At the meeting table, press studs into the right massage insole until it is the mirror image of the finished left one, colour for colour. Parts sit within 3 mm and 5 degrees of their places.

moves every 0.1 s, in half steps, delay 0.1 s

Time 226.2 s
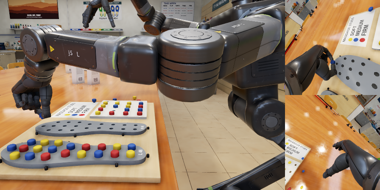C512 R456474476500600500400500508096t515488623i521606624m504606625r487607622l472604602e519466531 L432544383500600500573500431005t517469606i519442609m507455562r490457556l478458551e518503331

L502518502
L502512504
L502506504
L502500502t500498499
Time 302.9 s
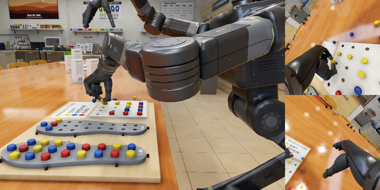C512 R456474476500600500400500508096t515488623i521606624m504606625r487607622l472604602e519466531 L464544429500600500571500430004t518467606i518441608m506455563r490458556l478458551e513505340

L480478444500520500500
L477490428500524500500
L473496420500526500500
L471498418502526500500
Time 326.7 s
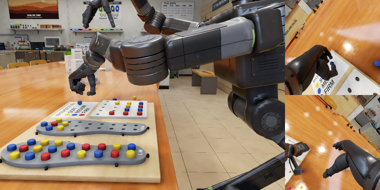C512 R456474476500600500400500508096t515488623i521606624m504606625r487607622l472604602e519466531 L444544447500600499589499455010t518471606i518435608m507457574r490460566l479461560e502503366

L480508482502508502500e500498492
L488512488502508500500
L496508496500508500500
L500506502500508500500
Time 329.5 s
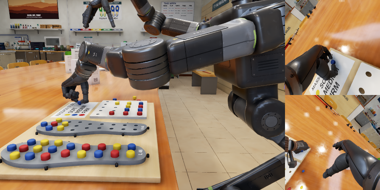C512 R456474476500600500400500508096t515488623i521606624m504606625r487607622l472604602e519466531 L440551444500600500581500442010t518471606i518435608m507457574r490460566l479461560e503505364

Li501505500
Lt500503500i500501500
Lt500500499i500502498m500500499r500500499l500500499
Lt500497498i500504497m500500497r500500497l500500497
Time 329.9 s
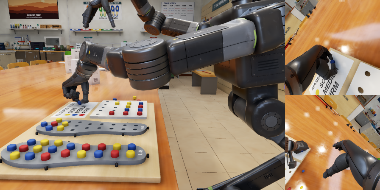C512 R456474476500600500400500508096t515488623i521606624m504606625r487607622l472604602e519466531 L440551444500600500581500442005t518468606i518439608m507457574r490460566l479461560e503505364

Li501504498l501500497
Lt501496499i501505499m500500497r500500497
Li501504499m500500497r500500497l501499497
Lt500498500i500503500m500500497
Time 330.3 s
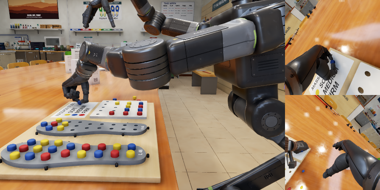C512 R456474476500600500400500508096t515488623i521606624m504606625r487607622l472604602e519466531 L440551444500600500581500442004t518468606i518440607m507457571r490460563l479461557e503505364

Lt500499499i500502499m500500497r500500497
Lr500499498l500499499
Li500502499
Lr500499500
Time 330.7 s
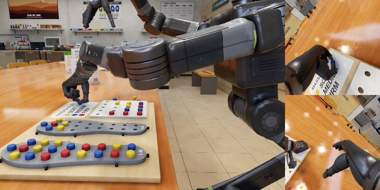C512 R456474476500600500400500508096t515488623i521606624m504606625r487607622l472604602e519466531 L440551444500600500581500442004t518468606i518440607m507456567r490459560l479460554e503505364

hold
Lm500500501
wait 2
L502500498
hold
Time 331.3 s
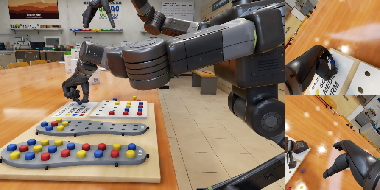C512 R456474476500600500400500508096t515488623i521606624m504606625r487607622l472604602e519466531 L440551444500600500581500442004t518467606i518440607m507457568r490459560l479460554e503505364

hold
L502496498t500497499i501504499m500499499r500500499
L500492500t500496498i501505498m500499498r500499498l500499499
L502486500t500495498i501506498m500500497r500499497l500500498
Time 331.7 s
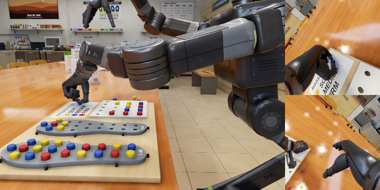C512 R456474476500600500400500508096t515488623i521606624m504606625r487607622l472604602e519466531 L440551444500600500581499442004t518467606i518440608m507456567r490459560l479459554e503505364

L502478502t500497498i500503499m500500497l500500498
L502470500t500498498l500500499
L500464496
L502464482500502502500m500500501
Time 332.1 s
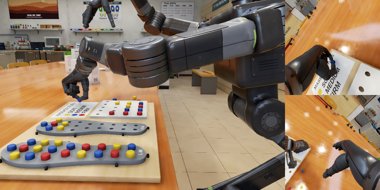C512 R456474476500600500400500508096t515488623i521606624m504606625r487607622l472604602e519466531 L440547444500600500581500442004t518467606i518440608m507456564r490458557l478459552e503504364

L504470462500504500500
L509480438500506500500
L511488418500506500500e521494430
L515496402500508500500
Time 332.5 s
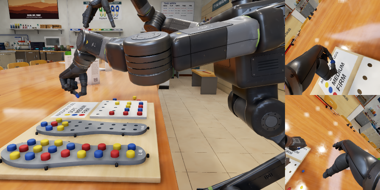C512 R456474477500600500400500508096t515488623i521606624m504606625r487607622l472604602e519466531 L441542436500600499580500439004t518467606i518440608m507456565r490458557l478459552e504502358

L517498392500508500500
L519500386500508498500
L521498384500506500500
L519498394500506500500t500497498i501504498
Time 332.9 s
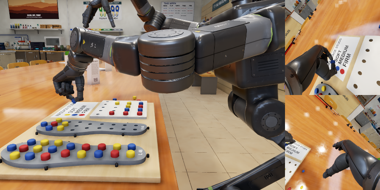C512 R456474476500600500400500508096t515488623i521606624m504606625r487607622l472604602e519466531 L444542415500600500577500436004t518467606i518440608m507456565r490458557l478459552e511502341

L517498406500508500500t500498498i501503498e545490438
L513498422500508498500
L511498434500508498500r500500501l500500501
L510502450500506498500i500503499
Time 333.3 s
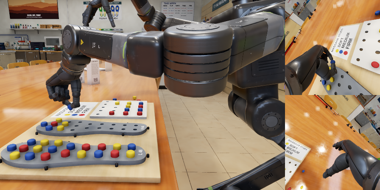C512 R456474476500600500400500508096t515488623i521606624m504606625r487607622l472604602e519466531 L447542398500600500573500432004t518467606i519440608m507456565r490458557l478459552e520501328

L508506462500506500500t500498499
L506512478500506500500
L504514490
L500514498
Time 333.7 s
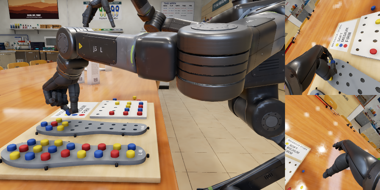C512 R456474476500600500400500508096t515488623i521606624m504606625r487607622l472604602e519466531 L448544391500600500570500429004t518467606i518440608m507456565r490458558l478459553e524501324

L500508502
L500504504
hold
hold
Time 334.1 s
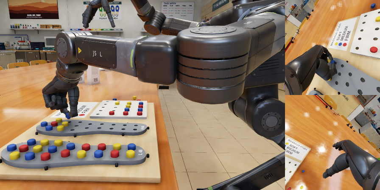C512 R456474476500600500400500508096t515488623i521606624m504606625r487607622l472604602e519466531 L447546391500600500570500429004t518467606i518440608m507456565r490458558l478459553e524502324

L502498500
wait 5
L502496504
hold
hold
hold
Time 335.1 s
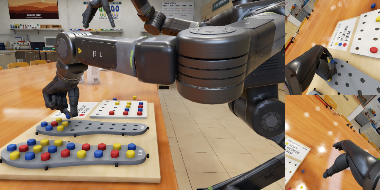C512 R456474476500600500400500508096t515488623i521606624m504606625r487607622l472604602e519466531 L447546391500600500570500429004t518467606i518440608m507456565r490458558l478459553e524502324

L504500502
L504502502
L502506500
L502504500
L502504502
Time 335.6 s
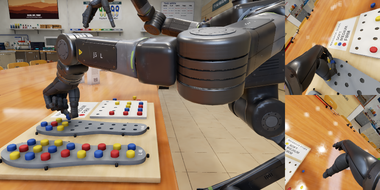C512 R456474476500600500400500508096t515488623i521606624m504606625r487607622l472604602e519466531 L448547391500600500570500429004t518467606i518440608m507456565r490458558l478459553e524502324

hold
L502500502
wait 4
L500502500
L500506498
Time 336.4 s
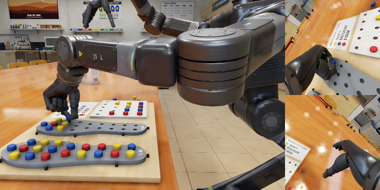C512 R456474476500600500400500508096t515488623i521606624m504606625r487607622l472604602e519466531 L448548391500600500570500429004t518467606i518440608m507456565r490458558l478459553e524503325

L500508498
L502508500
L502508500t500497498
L502510502i501504499m500500499r500500499l500500499
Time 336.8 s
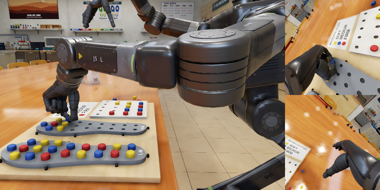C512 R456474476500600500400500508096t515488623i521606624m504606625r487607622l472604602e519466531 L447549391500600500570500429004t518467606i518440608m507456565r490458558l478459553e524503325

L502512502t500496497i501505498r500499498
L502514500t499495497i501506497m500499498
L500512500t500494497l500499499
L500514500i501506498
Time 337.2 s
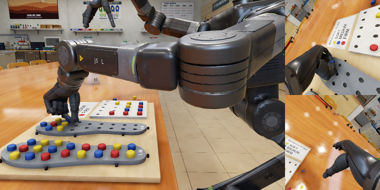C512 R456474476500600500400500508096t515488623i521606624m504606625r487607622l472604602e519466531 L448550391500600500570500429004t518467605i519441607m507455564r490457557l478459552e525504325

hold
hold
Lt499494498
L502512502
hold
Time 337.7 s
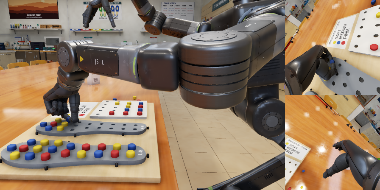C512 R456474476500600500400500508096t515488623i521606624m504606625r487607622l472604602e519466531 L448550391500600500570501429004t519467605i519441606m507455563r490457556l478458551e525504325

hold
L502510502
L502506502
L502504502
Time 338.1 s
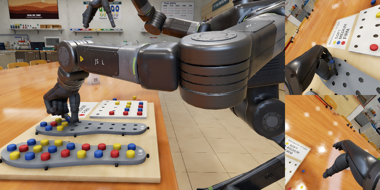C512 R456474476500600500400500508096t515488623i521606624m504606625r487607622l472604602e519466531 L448550391500600500570501429004t518467605i519441606m507455563r490457556l478458551e525504325

L502502500
L502500500
L502498500
L502498502
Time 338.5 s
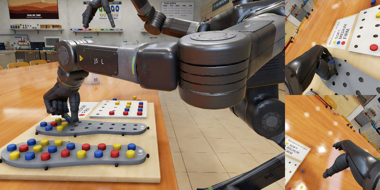C512 R456474476500600500400500508096t515488623i521606624m504606625r487607622l472604602e519466531 L448550391500600500570500429004t518467606i518441607m507455563r490457556l478458551e525504325

L502498502
hold
hold
hold
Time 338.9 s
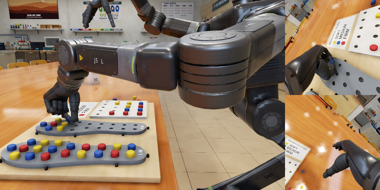C512 R456474476500600500400500508096t515488623i521606624m504606625r487607622l472604602e519466531 L448550391500600500570500429004t517467606i518441607m507455563r490457556l478458551e525504325

Lt500497498i500503499
Lt501500500i500501500
Lt500501500i500499500
Lt500502500i500498499
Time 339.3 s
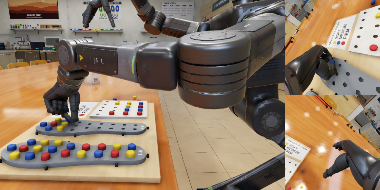C512 R456474476500600500400500508096t515488623i521606624m504606625r487607622l472604602e519466531 L448550391500600500570500429004t518467606i518440608m507455563r490457556l478458551e525504325

Lt500503501i500498500
Lt500504501i500497500
hold
Lt500502499
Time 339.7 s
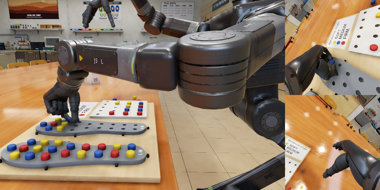C512 R456474476500600500400500508096t515488623i521606624m504606625r487607622l472604602e519466531 L448550391500600500570500429010t518471607i518438607m507455563r490457556l478458551e525504325

Lt500500499i500498500m500501505r500502503l501502502
Lm500501506r500501503l500501503
Li499499500m500500506r500502507l500501504
Lm500500506r500501505l500501503
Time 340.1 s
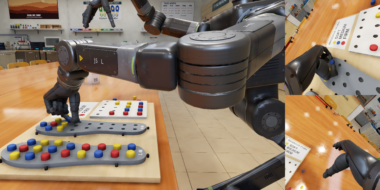C512 R456474476500600500400500508096t515488623i521606624m504606625r487607622l472604602e519466531 L448550391500600500570500429011t518471606i518435607m507456568r490458559l478459554e525504325

Lm499501505r500500504l501502504
Lr500500502
Lm500500502r500500502l501501503
hold
hold
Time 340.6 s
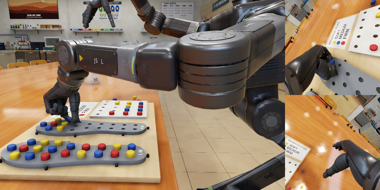C512 R456474476500600500400500508096t515488623i521606624m504606625r487607622l472604602e519466531 L448550391500600500570500429010t518471606i518435607m506457574r490459565l479462559e525504325

Lt500495500i501504500r500501501l500499501
hold
Li501504500
Lt500503500i500504500
Lt500501499i500501499m500500499r500500499l500500499
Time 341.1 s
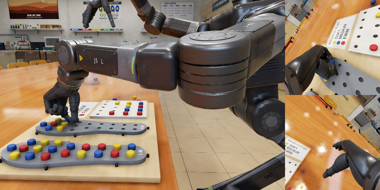C512 R456474476500600500400500508096t515488623i521606624m504606625r487607622l472604602e519466531 L448550391500600500570500429005t518468606i518438608m507456574r490460566l479461560e525504325

Lt500499499i500502499m500500497r500500497l500500497
Lt500497499i500500499
Lt500497499i500502499m500500497r500500497l501500497
Lt500497499m500500497r500500497l501499498
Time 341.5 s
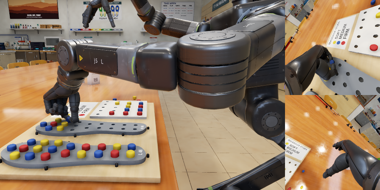C512 R456474476500600500400500508096t515488623i521606624m504606625r487607622l472604602e519466531 L448550391500600500570500429005t518468606i518439607m507456572r490460564l479461558e525504325

Lm500500497l500499498
Lt500498500i500503500m500500497r500499498l500499498
Lm500500497
Lr500499498
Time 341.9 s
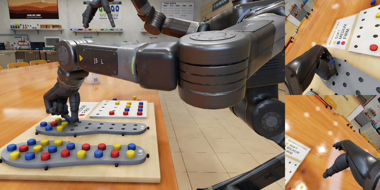C512 R456474476500600500400500508096t515488623i521606624m504606625r487607622l472604602e519466531 L448550391500600500570500429004t518467606i518439607m507456568r490460561l479460555e525504325

hold
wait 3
L502498502
L504498502
hold
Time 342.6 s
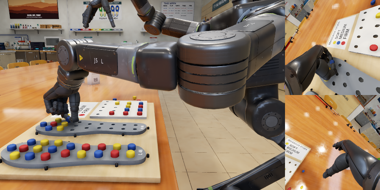C512 R456474476500600500400500508096t515488623i521606624m504606625r487607622l472604602e519466531 L448550391500600500570500429004t518467606i518440608m507456566r490459559l479459554e525504325

L506498500t500497499i501504498r499499500l500500499
hold
hold
hold
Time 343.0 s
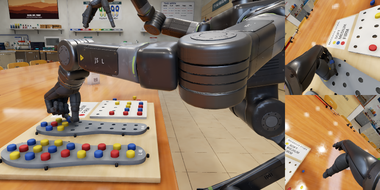C512 R456474476500600500400500508096t515488623i521606624m504606625r487607622l472604602e519466531 L448550391500600500570500429004t517467606i518440608m507456566r490459559l479459553e525504324

hold
hold
L502498502
hold
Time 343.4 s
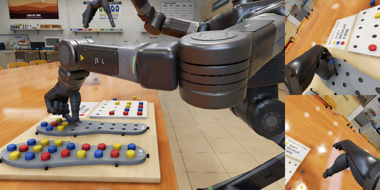C512 R456474476500600500400500508096t515488623i521606624m504606625r487607622l472604602e519466531 L448550391500600500570500429004t517467606i518440608m507456566r490458559l478459553e525504324

hold
hold
L502496502
hold
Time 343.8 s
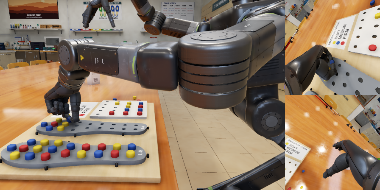C512 R456474476500600500400500508096t515488623i521606624m504606625r487607622l472604602e519466531 L448550391500600500570500429004t517467606i518440608m507456566r490458559l478459553e525504324

L504494500
L504496500
L504496502
L504498502
